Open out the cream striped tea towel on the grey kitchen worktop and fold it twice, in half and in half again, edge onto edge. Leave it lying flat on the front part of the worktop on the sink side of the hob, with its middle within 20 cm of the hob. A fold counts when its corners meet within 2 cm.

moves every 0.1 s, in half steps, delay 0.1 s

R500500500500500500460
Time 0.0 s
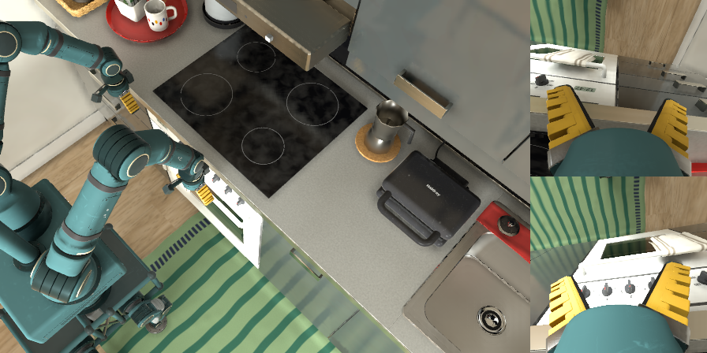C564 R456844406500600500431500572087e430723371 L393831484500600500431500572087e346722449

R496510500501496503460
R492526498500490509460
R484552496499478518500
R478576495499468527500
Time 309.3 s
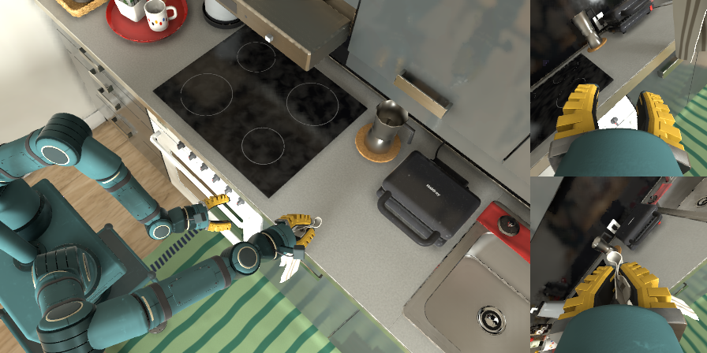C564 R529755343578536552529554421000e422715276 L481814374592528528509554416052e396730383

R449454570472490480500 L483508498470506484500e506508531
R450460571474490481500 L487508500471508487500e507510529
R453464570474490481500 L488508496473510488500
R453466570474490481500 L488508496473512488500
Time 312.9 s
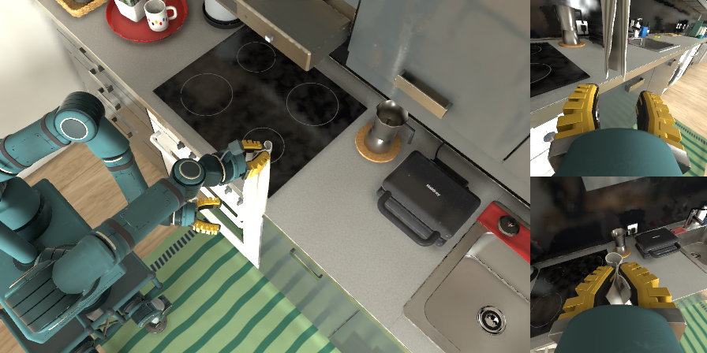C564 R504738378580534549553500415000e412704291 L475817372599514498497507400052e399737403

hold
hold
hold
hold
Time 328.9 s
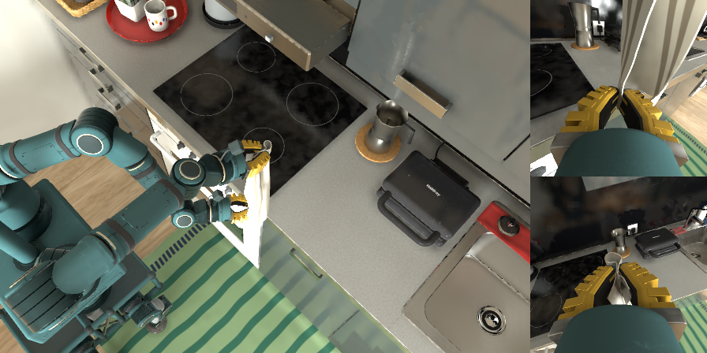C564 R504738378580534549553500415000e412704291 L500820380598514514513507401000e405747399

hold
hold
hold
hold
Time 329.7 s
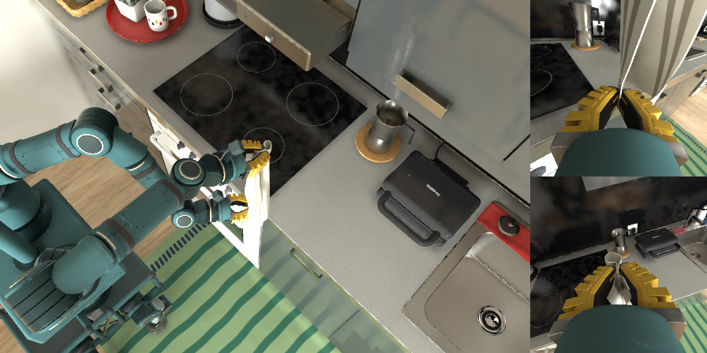C564 R504738378580534549553500415000e412704291 L500820380598514514513507401000e405747399

hold
hold
hold
hold
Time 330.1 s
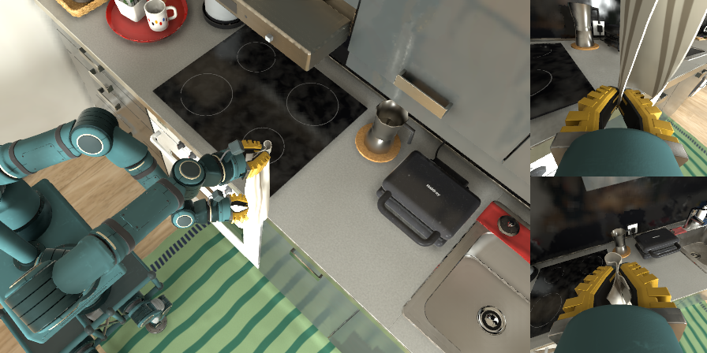C564 R504738378580534549553500415000e412704291 L500820380598514514513507401000e405747399

hold
hold
hold
hold
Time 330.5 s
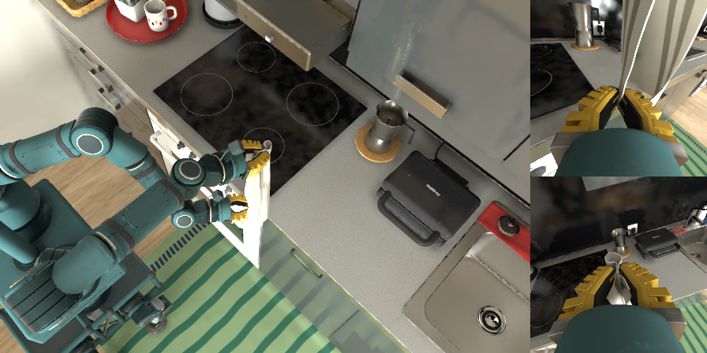C564 R504738378580534549553500415000e412704291 L500820379598514514513507401000e405747399

hold
hold
hold
hold
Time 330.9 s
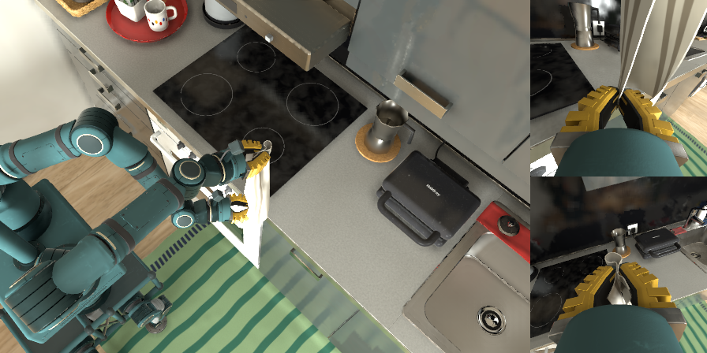C564 R504738378580534549553500415000e412704291 L500820380598514514513507401000e405747399

hold
R510504490503502504500 L500498500505500503500
R525512475510504507500 L501496498511498506500
R544520451518506512500 L501492494518496509500
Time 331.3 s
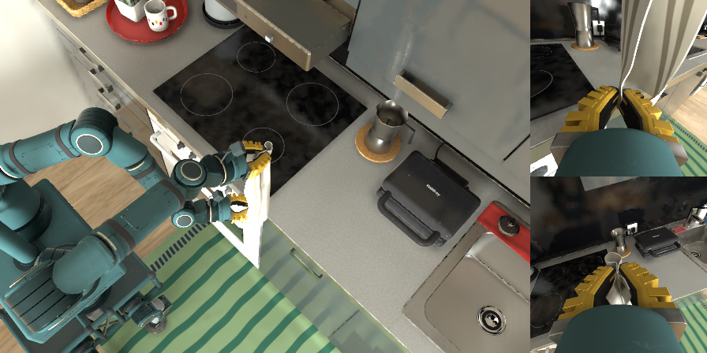C564 R506738377580535549552502415000e412704291 L499819380598515514513509401000e405747399

R558526438525508516500 L503490490523494512500
R566530429531510519500 L502488492527494512500
R565530430531510519500 L502488492527494512500
R566532429531510519500 L502488492528494515500
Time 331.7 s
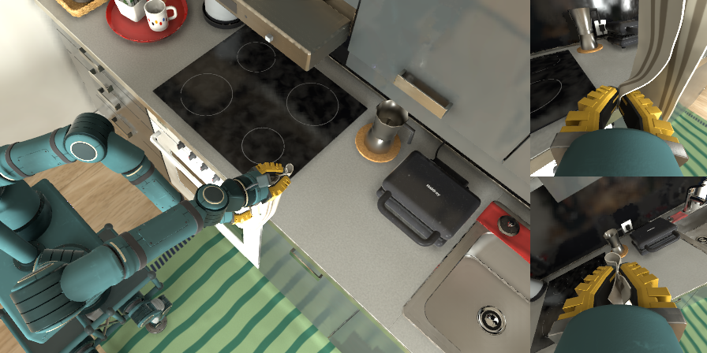C564 R518744364579535551545524414000e414704291 L500817378596520521515526405000e404744393

R570536424531512519500 L503486490530494516500
R570546424532512522500 L502488492532496517500e490482451
R567556427532514524500 L502488492533500520500
R565566430532514524500 L500486491536504522500
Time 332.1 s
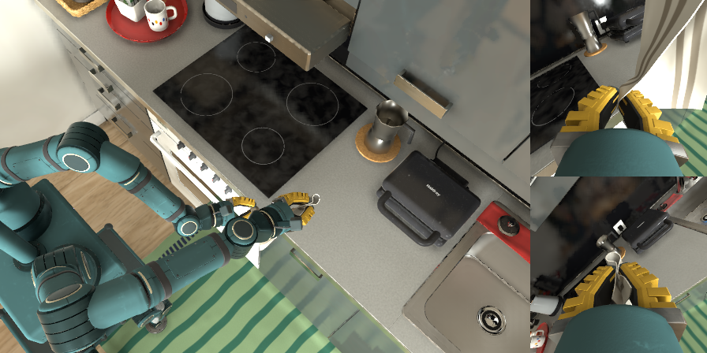C564 R532752350578535553533548419000e423712283 L500815377592525529514548413000e403741385

R562572431532514524500 L498486492537506524500
R560576435532512524500e549562463 L499486490539508525500
R560576435532512524500e549562467 L499484490538508527500
R556578439531514523500e546560477 L502488492537510524500
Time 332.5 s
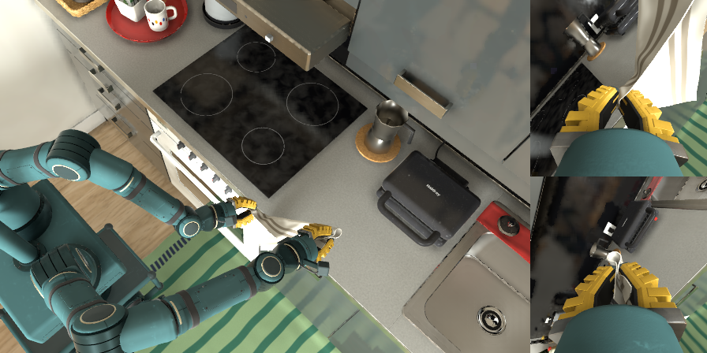C564 R545767336576536554516570431000e433722276 L500812375589533532500570429000e400737377

R551584448532514524500e545558483 L505490496537512524500
R544592460532514524500e545566483 L507496499540514524500
R541602465534516525500e546572482 L512496499541518524500
R536604472532516524500e543576484 L513500500540518524500
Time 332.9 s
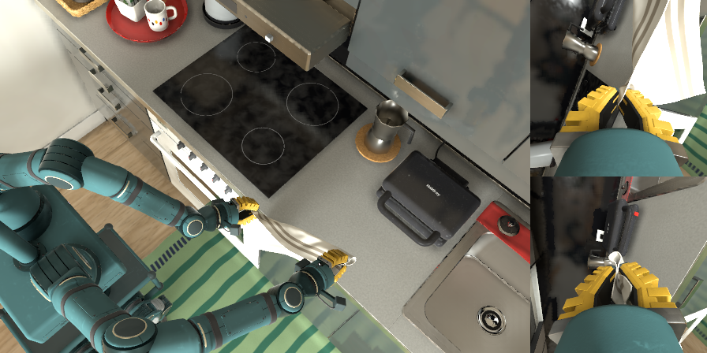C564 R555785327575537555496585448000e443735272 L501810374586539534481585451000e397735370

R533600477531514523500e540572490 L514498503538518523500
R526582482525512520500e532560495 L512500502531516519500
R518558487519510515500e522542498 L510500503523512512500
R508532493510506507500e512524499 L504502502514506508500
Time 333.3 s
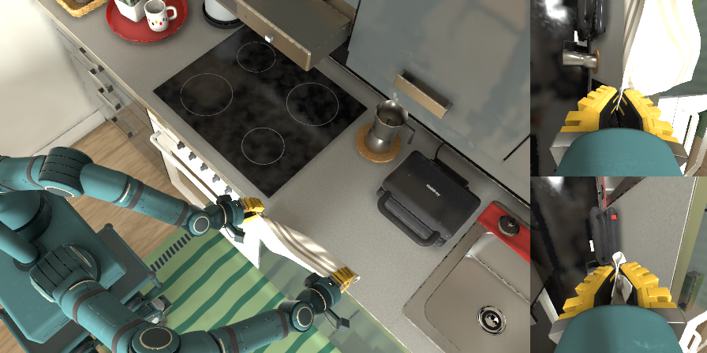C564 R561803322574537556478592467000e451750270 L504810374584543533463590476000e397736366

R502514496503502504500e504508500
R501502498
hold
L501500498
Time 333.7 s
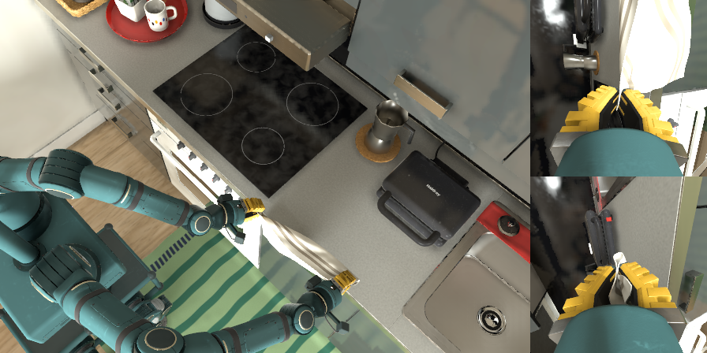C564 R562806321574538556475592470000e453752271 L504810374583544534461590480000e397737365

hold
hold
hold
hold
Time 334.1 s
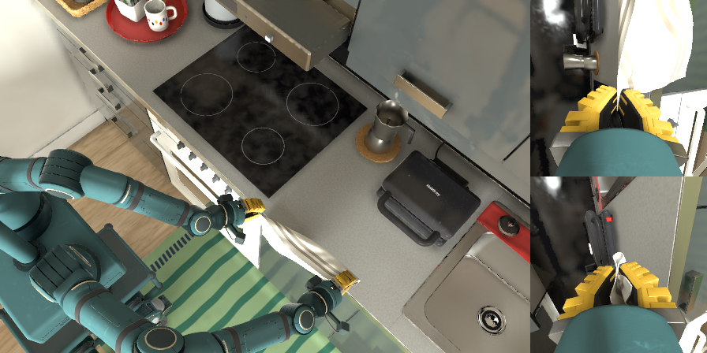C564 R562806321574538555475592470000e453752271 L504810374583544534461590480000e397737365

hold
hold
hold
hold
hold
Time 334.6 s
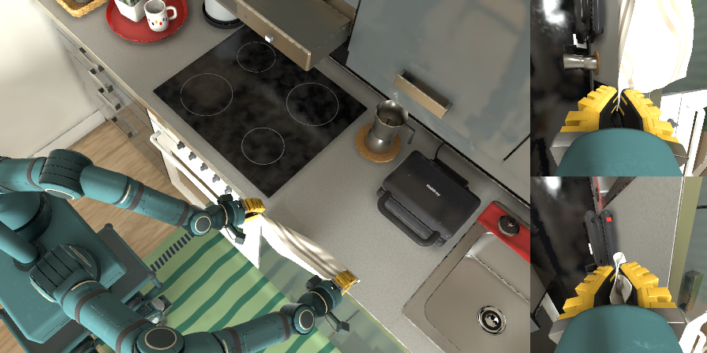C564 R562806321574538555475592470000e453752271 L504810374583544534461590480000e397737365

hold
hold
hold
hold
hold
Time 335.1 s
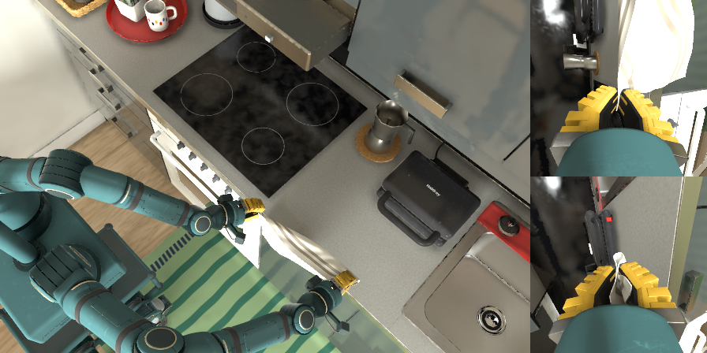C564 R562806321574538555475592470000e453752271 L504810374583544534461590480000e397737365

hold
hold
hold
hold
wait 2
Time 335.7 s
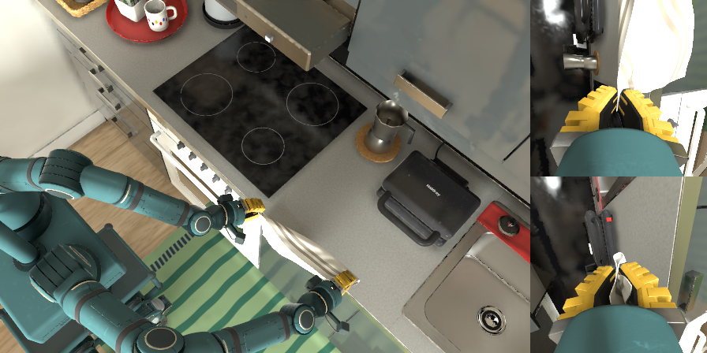C564 R562806321574538555475592470000e453752271 L504810374583544534461590480000e397737365

hold
hold
hold
hold
hold
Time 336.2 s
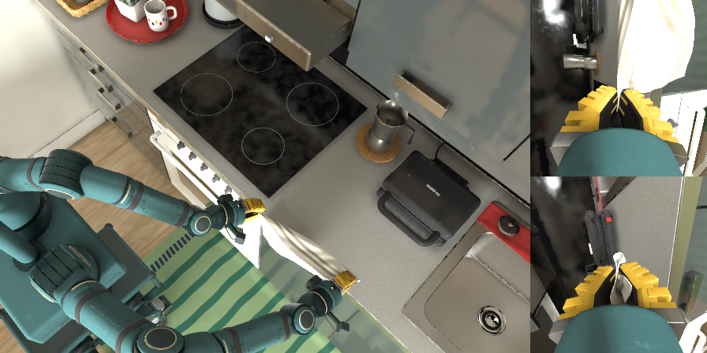C564 R562806321574538555475592470000e453752271 L504810374583544534461590480000e397737365

hold
hold
hold
hold
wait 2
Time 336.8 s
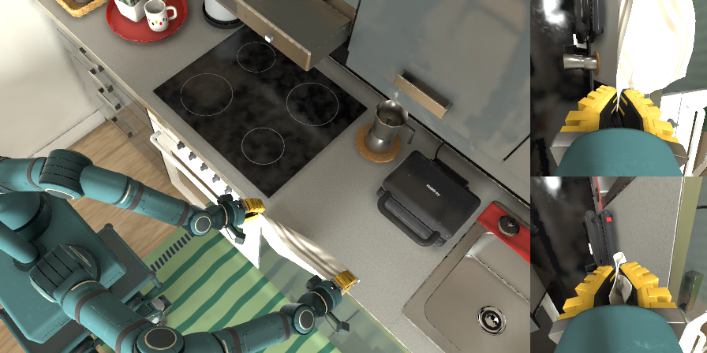C564 R562806321574538555475592470000e453752271 L504810374583544534461590480000e397737365

hold
hold
hold
hold
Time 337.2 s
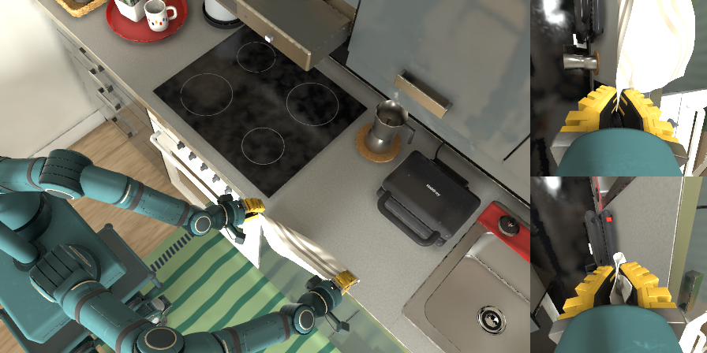C564 R562806321574538555475592470000e453752271 L504810374583544534461590480000e397737365

hold
hold
hold
hold
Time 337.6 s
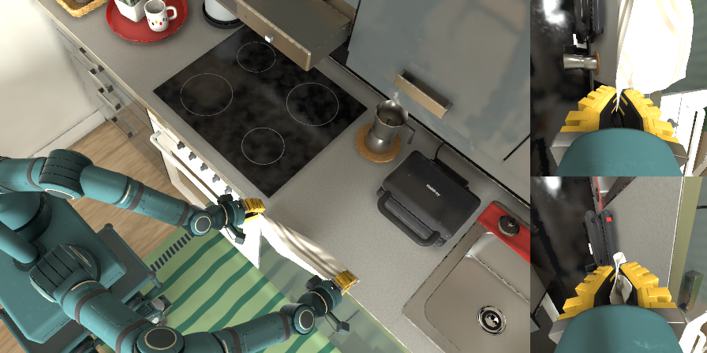C564 R562806321574538555475592470000e453752271 L504810374583544534461590480000e397737365

hold
hold
hold
hold
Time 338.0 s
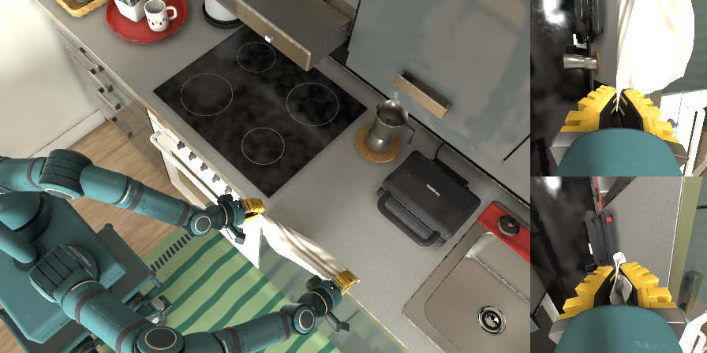C564 R562806321574538555475592470000e453752271 L504810374583544534461590480000e397737365

hold
hold
hold
hold
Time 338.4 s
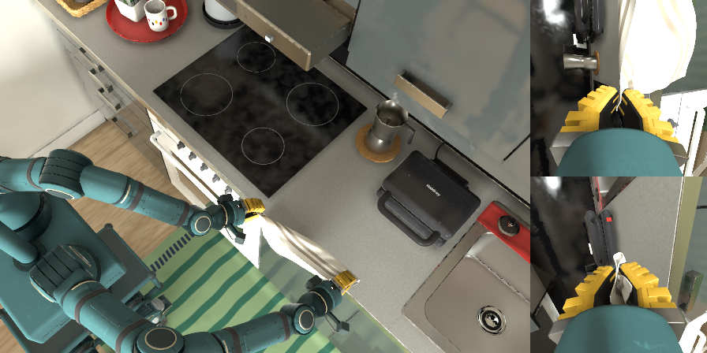C564 R562806321574538555475592470000e453752271 L504810374583544534461590480000e397737365

hold
hold
hold
hold
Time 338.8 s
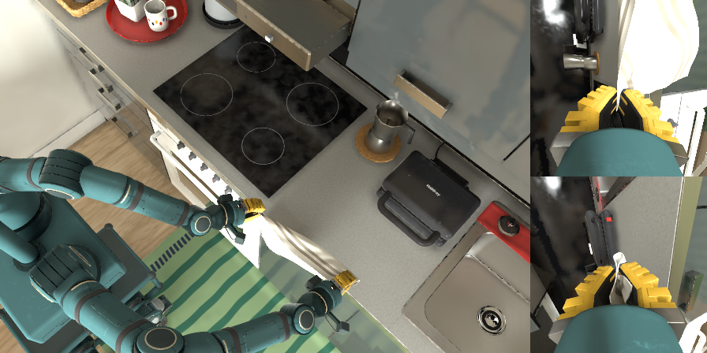C564 R562806321574538555475592470000e453752271 L504810374583544534461590480000e397737365

hold
L500500500500502500500
hold
hold
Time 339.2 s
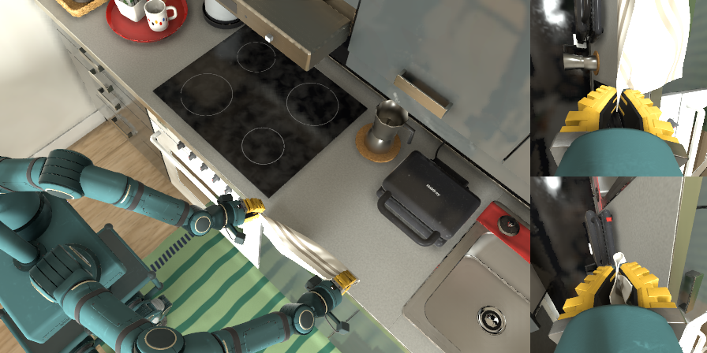C564 R562806321574538555475592470000e453752271 L504810374583544534461590480000e397737365

hold
hold
hold
hold
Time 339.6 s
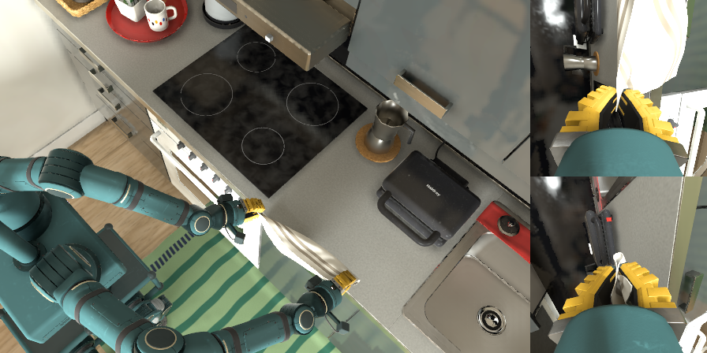C564 R562806321574538555475592470000e453752271 L504810374584544533461590481000e397737366

hold
hold
hold
hold
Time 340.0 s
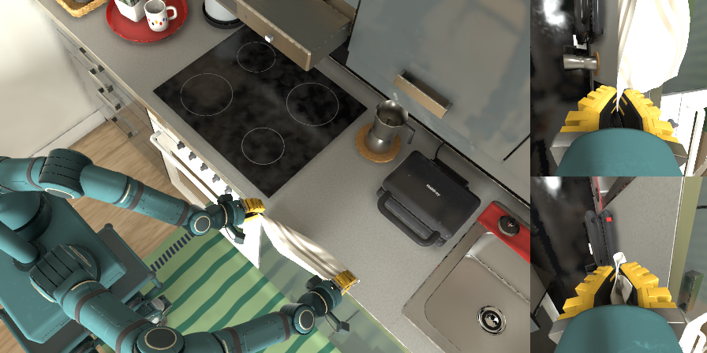C564 R562806321574538555475592470000e453752271 L504810374584544533461590481000e397737366

hold
hold
hold
hold
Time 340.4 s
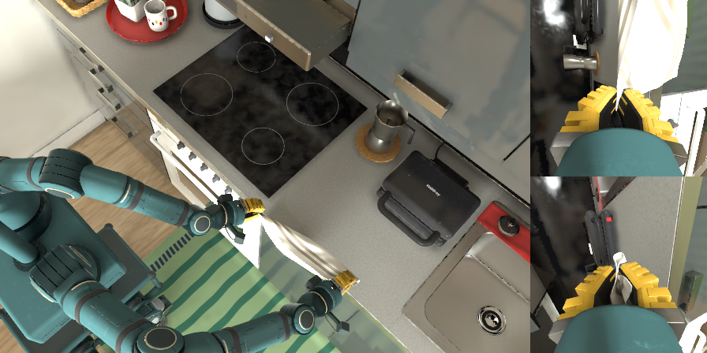C564 R562806321574538555475592470000e453752271 L504810374583544533461590481000e397737365

hold
hold
hold
hold
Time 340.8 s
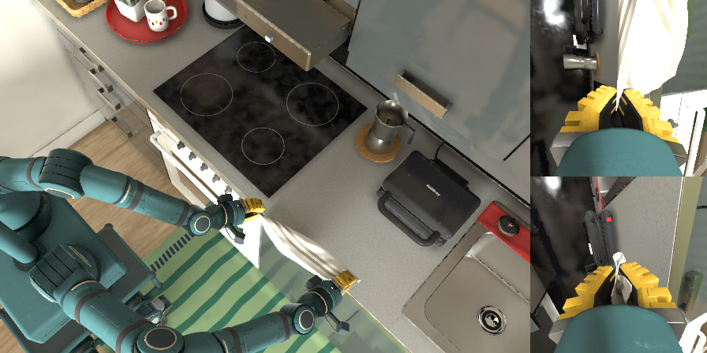C564 R562806321574538555475592470000e453752271 L504810374584544533461590481000e397737365

hold
R504506505502500501500 L509502509
R512514511 L517506518502502501500
R524528519504500505500 L533510531502504501500
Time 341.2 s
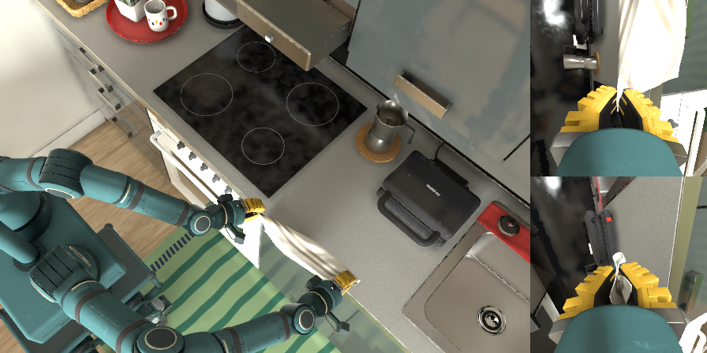C564 R562807322574538556475592470000e453753271 L505810374584544533461590481000e398737366

R531536526505498507500 L544514540502506501500
R536542531505498507500 L552514546502508501500
R538540530504498505500 L553516549504508500500
R533536527503498504500 L550516547503506499500
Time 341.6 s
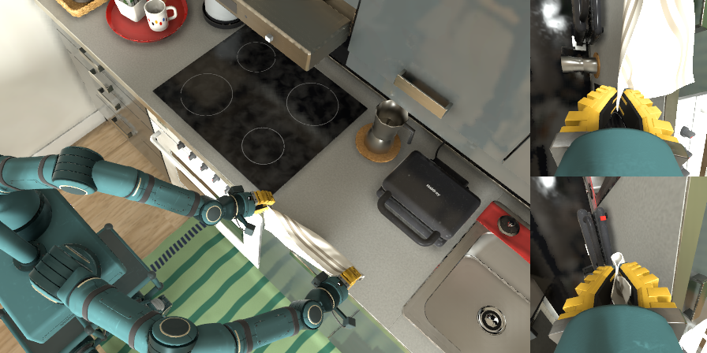C564 R568813326572539558472592473000e460758277 L513813382584544531459590483000e402743371

R528528524504498502500 L547516543502504496500
R523522524e521536520 L543514539502504496500
R521518520500498500500 L539516537502504496500
R521518520500498500500 L539516537503504495500
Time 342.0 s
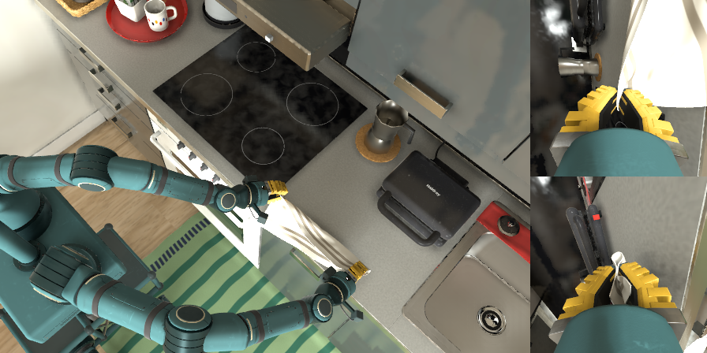C564 R574820332570539560471592475000e465765284 L523816391586542529460591486000e408753377

R523516521501498498500 L539518537
R521516520501498498500 L538514534500502496500
R518514517e513530518 L536514531500502496500
R514512517e511528513 L528510524
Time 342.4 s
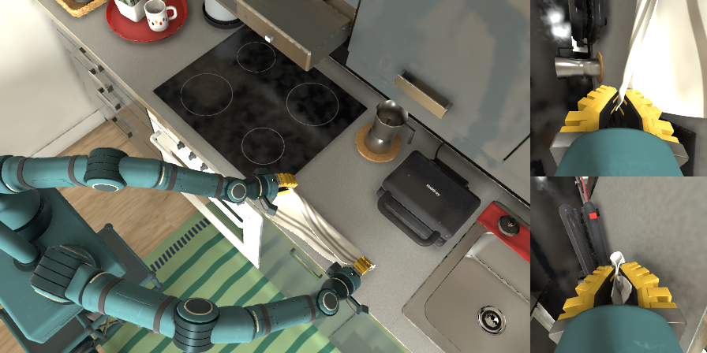C564 R579823336570538561472592474000e469770289 L531819399587540528462592488000e412764382

R509508509e507516508 L518508517502502496500
R504502505
hold
hold
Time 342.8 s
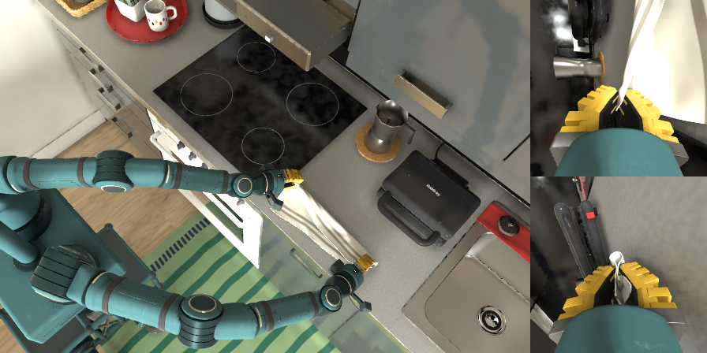C564 R581825338569538561472592474000e470774292 L535821403589538527464593489000e413771385

hold
hold
R500500500500498500500
hold
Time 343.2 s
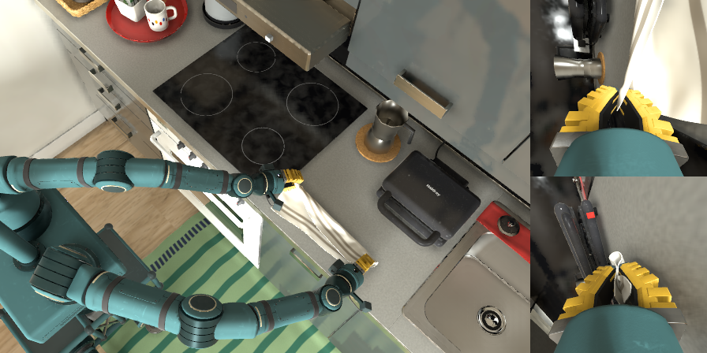C564 R581825338569538561472592474000e470774292 L535821402589537527464593489000e413771385

hold
hold
hold
hold
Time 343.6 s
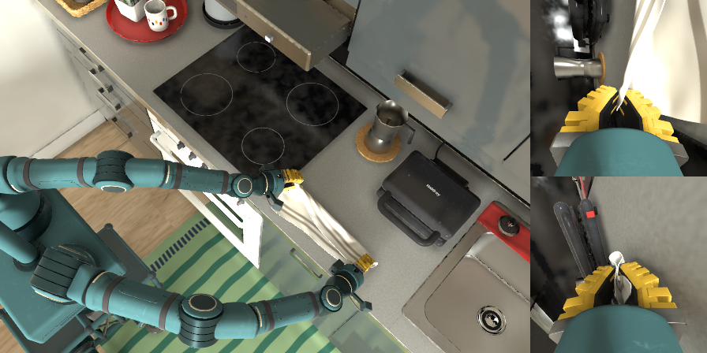C564 R581825338569538562472592474000e471774292 L535821402589537527464593489000e413771384

hold
hold
hold
hold
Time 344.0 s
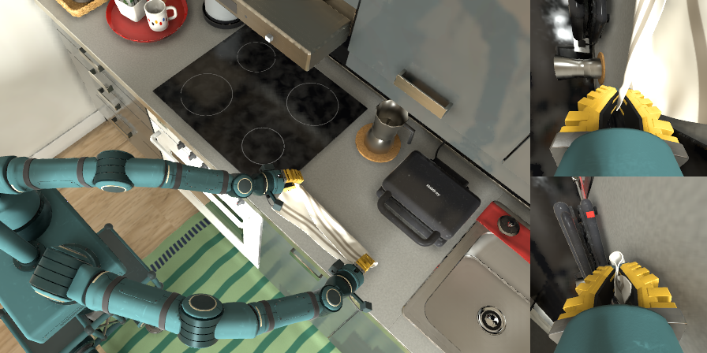C564 R581825338569538562472592474000e471774292 L535821402589537527464593489000e413771384

hold
hold
hold
hold
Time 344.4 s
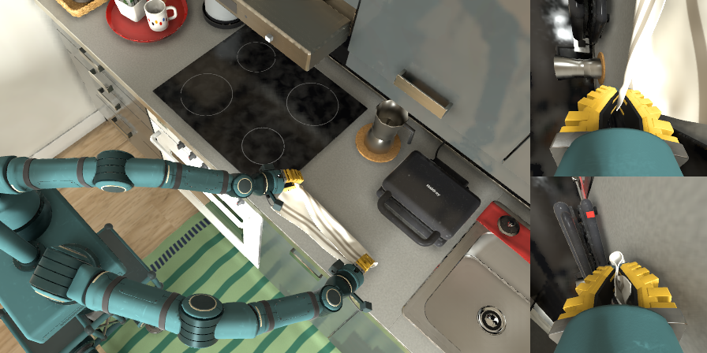C564 R581825338569538562472592474000e471774292 L535821402589537527464593489000e413771384

hold
hold
hold
hold
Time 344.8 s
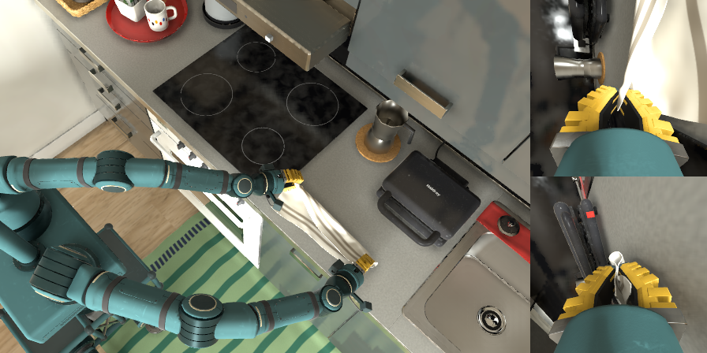C564 R581825338569538562472592474000e471774292 L535821402589537527464593489000e413771384

hold
hold
hold
hold
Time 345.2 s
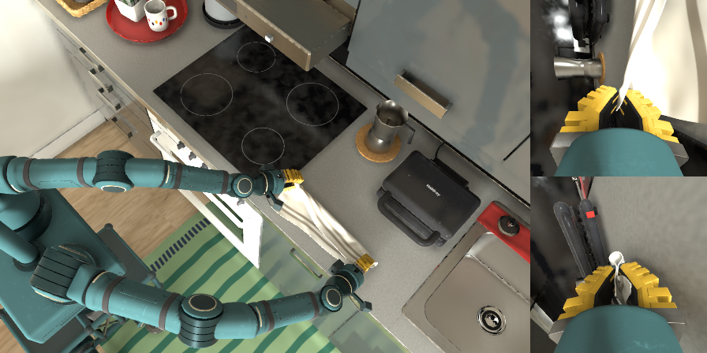C564 R581825338569538562472592474000e471774292 L535821402589537527464593489000e413771384

hold
hold
hold
hold
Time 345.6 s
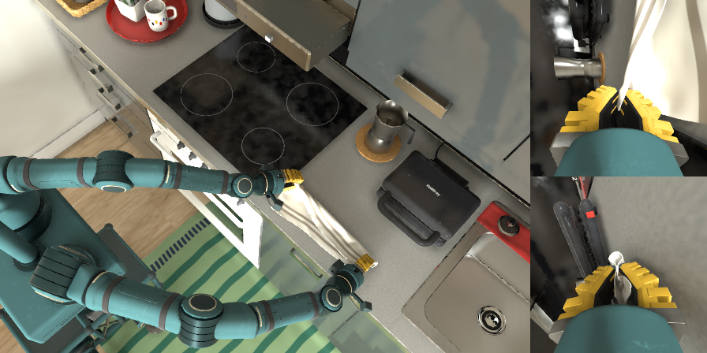C564 R581825338569538562472592474000e471774292 L535821402589537527464593489000e413771384

L496500495500498500500
L488500489500494500500
L478498477500488500500
L470500470500484500500e494474460
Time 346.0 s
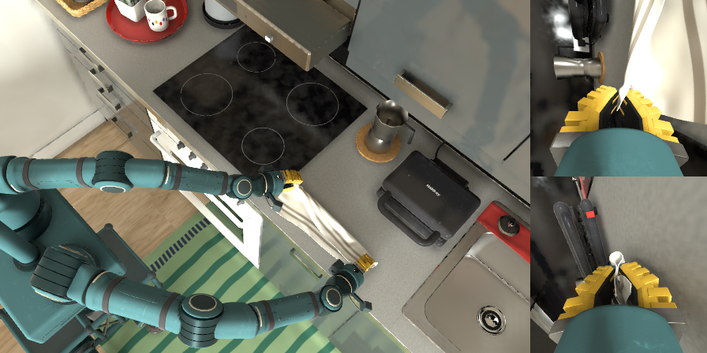C564 R581825338569538562472592474000e471774292 L534821401588537528464593489000e413770383

L469502465500482500500e490476456
L467506469500480500500e491482461
L469510470500480500500e491488466
L471514473500480500500e496498470
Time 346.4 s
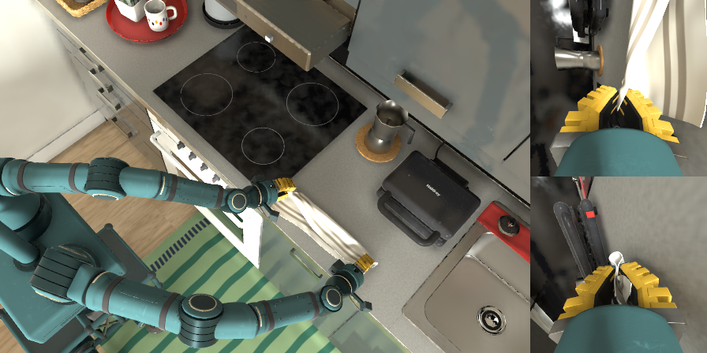C564 R581825338569538562472592474000e471774292 L528821395584537539466593484000e411765375

L476514473499480502500e496504473
L476516478499482502500e496504478
L480510482502486501500
L488508489502490501500
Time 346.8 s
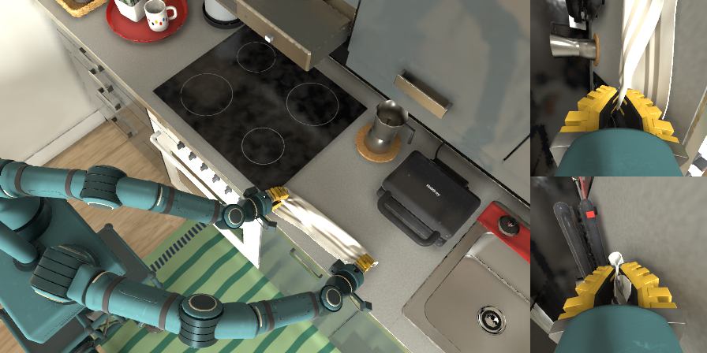C564 R581825338569538562472592474000e471774292 L522824389578538550468593479000e410765370

L497502494
hold
hold
L498500499
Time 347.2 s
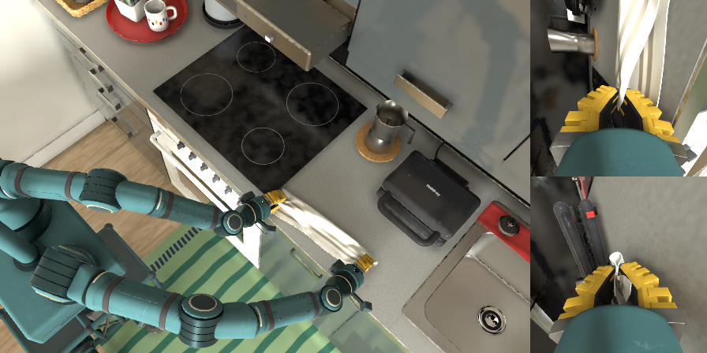C564 R581825338569538562472592474000e471774292 L521825388576538553469593479000e410765368

hold
L500500500
hold
hold
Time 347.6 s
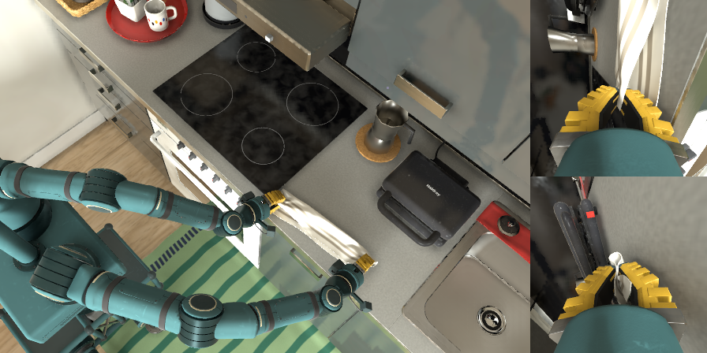C564 R581825338569538562472592474000e471774292 L520825388576538553469593479000e410765368

hold
hold
hold
hold
